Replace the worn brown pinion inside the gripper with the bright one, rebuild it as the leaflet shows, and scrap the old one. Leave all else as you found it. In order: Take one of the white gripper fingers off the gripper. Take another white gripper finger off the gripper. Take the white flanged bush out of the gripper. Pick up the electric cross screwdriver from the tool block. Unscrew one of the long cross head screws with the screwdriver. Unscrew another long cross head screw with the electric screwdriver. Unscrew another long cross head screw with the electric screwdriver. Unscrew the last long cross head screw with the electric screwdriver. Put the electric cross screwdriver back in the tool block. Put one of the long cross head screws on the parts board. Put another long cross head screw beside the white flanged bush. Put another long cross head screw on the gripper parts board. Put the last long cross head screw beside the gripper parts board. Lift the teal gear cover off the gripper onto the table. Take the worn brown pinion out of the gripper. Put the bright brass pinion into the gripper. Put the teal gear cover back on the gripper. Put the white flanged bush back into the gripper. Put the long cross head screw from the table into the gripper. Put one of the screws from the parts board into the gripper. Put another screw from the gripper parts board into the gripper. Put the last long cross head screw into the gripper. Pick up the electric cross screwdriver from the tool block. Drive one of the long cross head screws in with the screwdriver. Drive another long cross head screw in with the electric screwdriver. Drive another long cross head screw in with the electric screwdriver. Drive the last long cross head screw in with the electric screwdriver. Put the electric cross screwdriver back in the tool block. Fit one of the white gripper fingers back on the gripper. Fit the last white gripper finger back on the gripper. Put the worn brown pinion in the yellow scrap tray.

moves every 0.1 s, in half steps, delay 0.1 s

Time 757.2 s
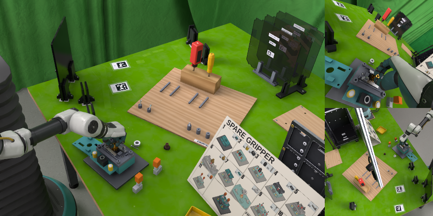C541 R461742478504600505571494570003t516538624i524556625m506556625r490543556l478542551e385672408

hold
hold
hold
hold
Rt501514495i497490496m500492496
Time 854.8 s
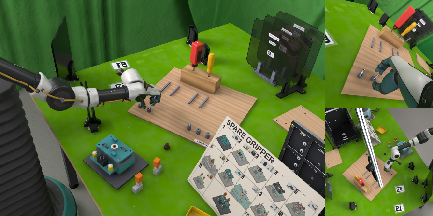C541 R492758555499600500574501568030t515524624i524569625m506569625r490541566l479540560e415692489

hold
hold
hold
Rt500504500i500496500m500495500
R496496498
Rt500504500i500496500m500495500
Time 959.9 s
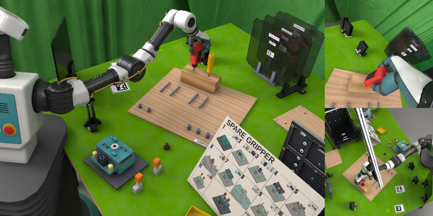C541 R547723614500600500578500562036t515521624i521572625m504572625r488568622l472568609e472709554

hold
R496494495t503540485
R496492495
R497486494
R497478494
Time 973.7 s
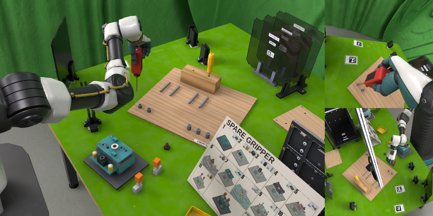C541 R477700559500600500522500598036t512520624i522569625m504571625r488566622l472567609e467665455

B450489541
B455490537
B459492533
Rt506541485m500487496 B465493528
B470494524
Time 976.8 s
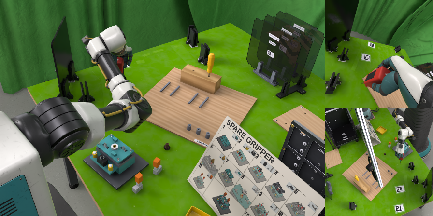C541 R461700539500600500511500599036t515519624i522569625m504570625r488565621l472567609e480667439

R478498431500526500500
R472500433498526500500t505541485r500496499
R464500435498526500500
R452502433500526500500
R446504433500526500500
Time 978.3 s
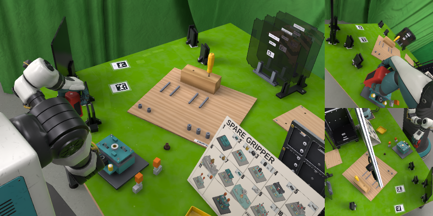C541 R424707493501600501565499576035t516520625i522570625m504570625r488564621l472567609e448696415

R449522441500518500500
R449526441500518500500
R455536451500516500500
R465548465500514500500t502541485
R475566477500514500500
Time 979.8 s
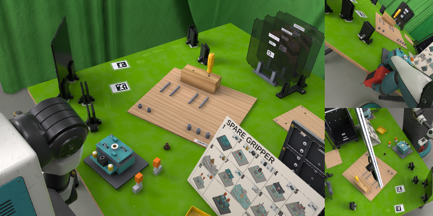C541 R410754476501600500582500557035t515520625i522570625m504570625r488564621l472567609e432702393

hold
hold
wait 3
R498496500
hold
hold
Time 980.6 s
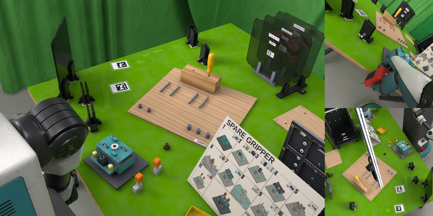C541 R410756476501600500582500557035t515520625i522570625m504570625r488564621l472567609e432702394

hold
R500494498
R502494500
R504494502
R504492504
R504492504
R504494504
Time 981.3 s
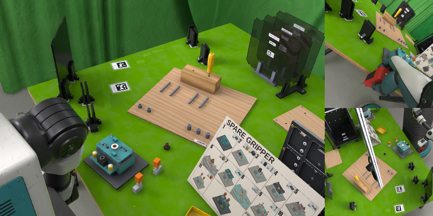C541 R411755477500600500582500557035t515520625i522570625m504570625r488564621l472567609e432702394

hold
R504496502
hold
R504496502
R504494502
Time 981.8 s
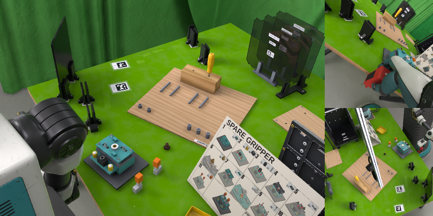C541 R411755478500600500582500557035t515520625i522570625m504570625r488564621l472567609e433702395

R504494502
R504494500
hold
R502494498
R502494500
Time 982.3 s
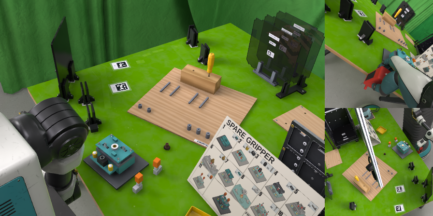C541 R412755479501600500582500557035t515520625i522570625m504570625r488564621l472567609e434702395

hold
R502496500
R502496502
R504494502
hold
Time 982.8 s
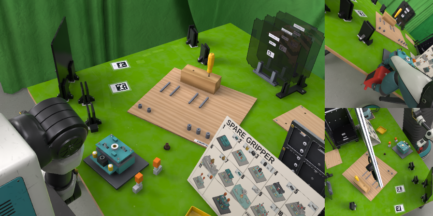C541 R412755479500600500582500557035t515520625i522570625m504570625r488564621l472567609e434702396

R506496500
R506496500
R506496500
Rt501541485i498477492m501488496r501498500
R504496500502500498500
hold
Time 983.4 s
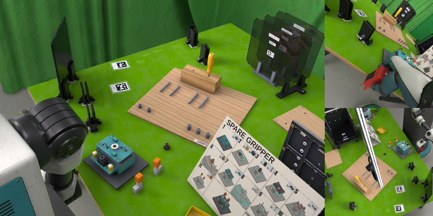C541 R413755480499600499582501557035t516519625i520569625m504570625r488564622l472567609e434702396

Ri500478492r501500500
R496496494
R478496485
R468474481500492498500r501498499
R466438487500478500500r501496498
R476416497502466500500
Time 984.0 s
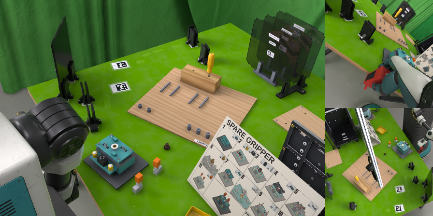C541 R411755478500600500582500557035t514520624i521570625m504570626r488565622l472567609e432702394

R482418502502462500500r501495498
R486434504500462500500
R488450506500464500500
R490460506500464500500
R490462506500462500500
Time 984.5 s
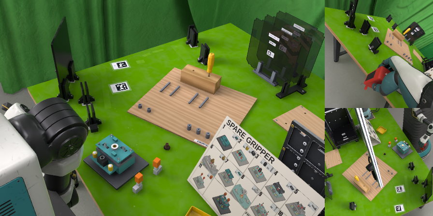C541 R405737478500600500559500581035t514520624i521570625m504570625r488565621l472567609e433703391

R492458506500462500500
R492458504500464500500
R490460502500464500500
R490462504500464500500
R492462506500464500500
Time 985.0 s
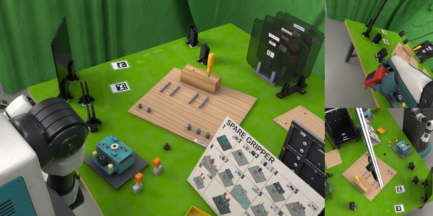C541 R403728480500600500530500596035t514520624i521570625m504570625r488565621l472567609e437703392

R492460506502464500500t504541485r501496499
R492462504502462500500
R492466506500462500500
R492468506500464500500
R492468508500464500500
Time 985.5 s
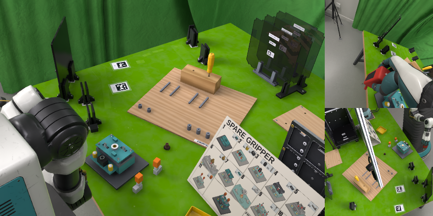C541 R401720482501600500497500600035t514520624i521570625m504570625r488565621l472567609e442703396

R492470506500464500500
R494470506500464502500
R494472506500464502500
R494472506500462500500
R492470504500462500500
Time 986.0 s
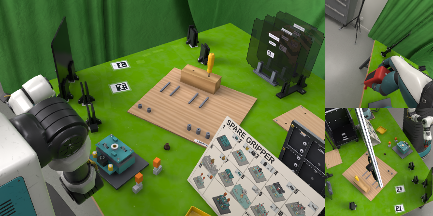C541 R399714485500600500465500594035t514520624i521570625m504570625r488565621l472567609e449701403

R492470502500464500500
R494472502500464500500
R494472504500464500500
R494472504500464502500
R494470504500462502500
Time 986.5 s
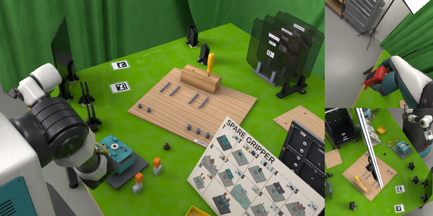C541 R398708486501600500437500577035t514520624i521570625m504570625r488565621l472567609e457697413

R494470504500462500500
R492472504500464500500
R490476504500464500500
R488476504500464500500
R488478504500464500500
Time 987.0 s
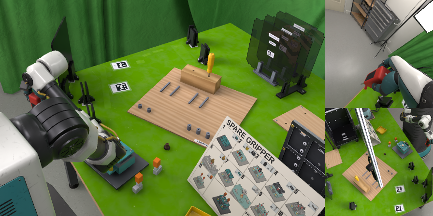C541 R396702488500600500415500552035t514520624i521570625m504570625r488565621l472567609e463690423

R486476502500464502500
R486476502500462502500
R488476502500464500500t505541485m500487495
R488476502500464500500
R488476502500464500500
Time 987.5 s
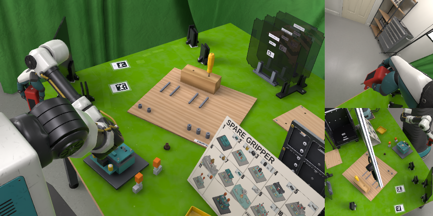C541 R393698489500600500402500522035t515520624i521570625m504570625r488565621l472567609e460684430

R490480502500468500500
R492484500500474500500
R496486498500484500500
hold
hold
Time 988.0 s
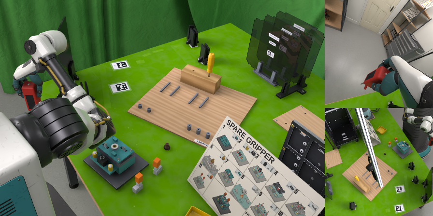C541 R391694491500600500400500497035t516520625i520570625m504570625r488564621l472567609e455680435

hold
hold
B500500499
Rt502541484 B498497491
B495493475
B491489459
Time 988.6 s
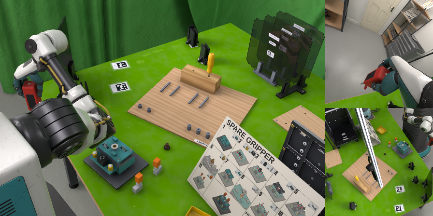C541 R392694491500600500400500498035t516520625i520570625m504570625r488564621l472567609e456680435

B488486446
B486484437
B486483434
B487484438
B488486447
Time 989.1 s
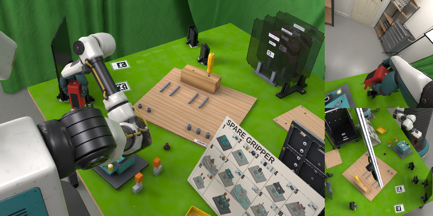C541 R434694493500600500402500518035t516520624i520570625m504570625r488564621l472567609e485680425

B491490459
B495494475
hold
hold
hold
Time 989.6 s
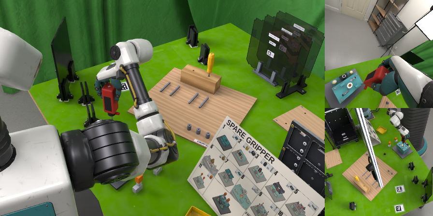C541 R459694489500600500405500531035t516520624i520570625m504570625r488564621l472567609e500680416

hold
Rt501540485
hold
hold
hold
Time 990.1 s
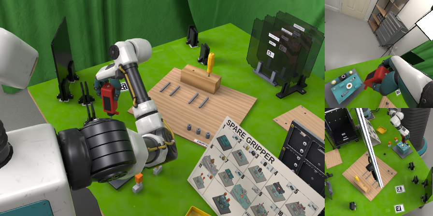C541 R459694490500600500405500530035t515520624i520570625m504570625r488564621l472567609e500680416

hold
E502498
E510492
E518487
E517488
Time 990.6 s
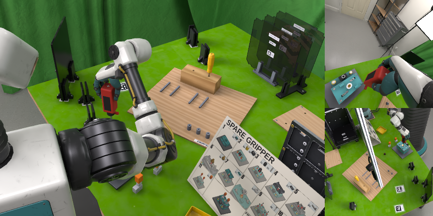C541 R458694490500600500405500530035t515520624i520570625m504570625r488565621l472567609e500680416

hold
hold
hold
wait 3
R498496501
R495500506
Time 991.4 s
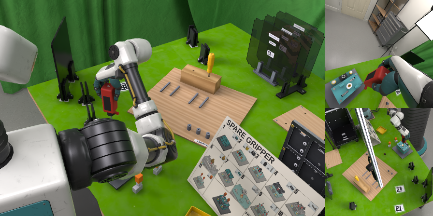C541 R458694490500600500405500530035t515520624i520570625m504570625r488565621l472567609e500680416

R493504511
R491506511498498501500
R493508511
R494508508
R497506505
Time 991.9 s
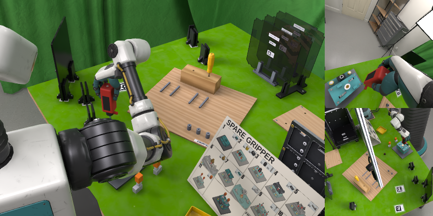C541 R457696493500600499404500529035t515520624i520570625m504570625r488565621l472567609e496680418

R498504501
hold
hold
hold
R498494499
hold
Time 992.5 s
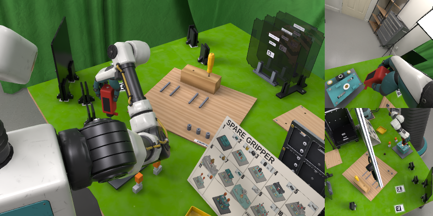C541 R457698494500600499404500529035t515520624i520570625m504570625r488565621l472567609e495680418

hold
R497496497
R496498495
R496500495
R496498495
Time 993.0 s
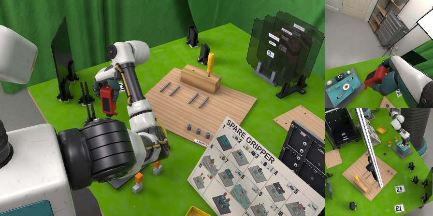C541 R457699494500600499404500529035t515520624i520570625m504570625r488565621l472567609e494681418

R496498495
R496498495
hold
hold
hold
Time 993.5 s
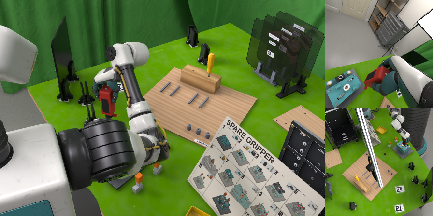C541 R456700493500600499404500529035t515520624i520570625m504570625r488565621l472567609e494681417

hold
hold
R501494496
hold
R499494496
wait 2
R499498496
R499504496
R499508496
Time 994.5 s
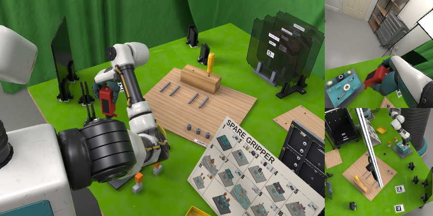C541 R456700493500600499404500529035t515520624i520570625m504570625r488565621l472567609e494681417

R499510496
R499508496
R499510496
R499510496
hold
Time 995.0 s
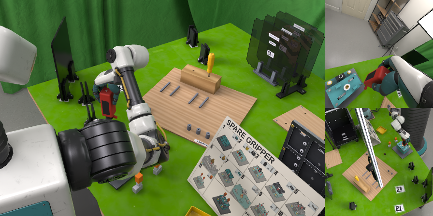C541 R456702493500600500404500529035t514520624i520570625m504570625r488565621l472567609e494682417

hold
hold
hold
R499510496
hold
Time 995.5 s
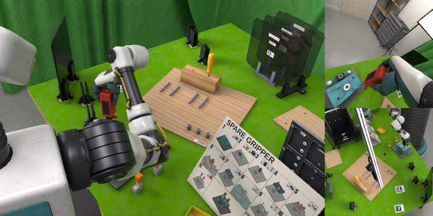C541 R456702493500600500404500529035t514520624i520570625m504570625r488565621l472567609e494682416

hold
Rt504540485i500478493r501497499
hold
hold
hold
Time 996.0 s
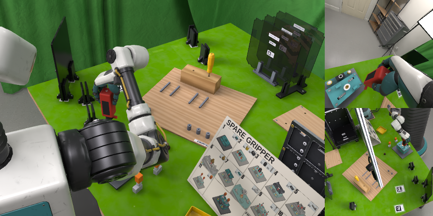C541 R456702493500600500404500529035t514520624i521570625m504570625r488565621l472567609e494682416

hold
R499510496
hold
hold
hold
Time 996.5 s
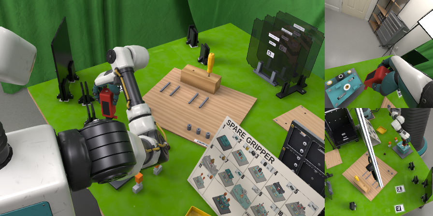C541 R456702493500600500404500529035t514520624i522570625m504571625r488565621l472567609e494682416

hold
hold
hold
hold
R499510496
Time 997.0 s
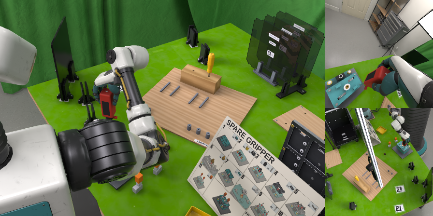C541 R456702493500600500404500529035t514520624i522570625m504571625r488565621l472567609e494682416

hold
Rt505540485
hold
R499508498
hold
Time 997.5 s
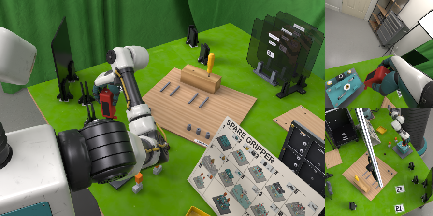C541 R456703493500600500404500529035t515520624i522570625m504570625r488565621l472567609e494682416

hold
hold
hold
hold
hold
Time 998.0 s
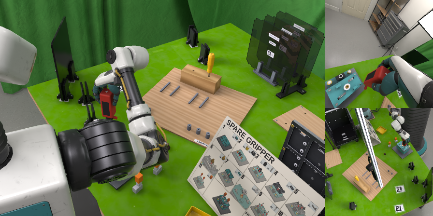C541 R456703493500600500404500529035t515520624i522570625m504570625r488565621l472567609e494682416

hold
hold
hold
hold
hold
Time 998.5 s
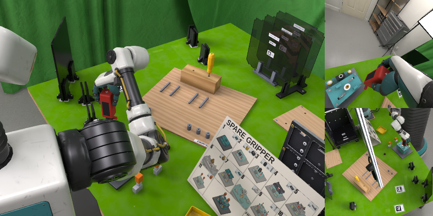C541 R456703493500600500404500529035t515520624i522570625m504571625r488565621l472567609e494682416

hold
Rt509540485m500485495
hold
Rt517541485i498480493m499483494
hold
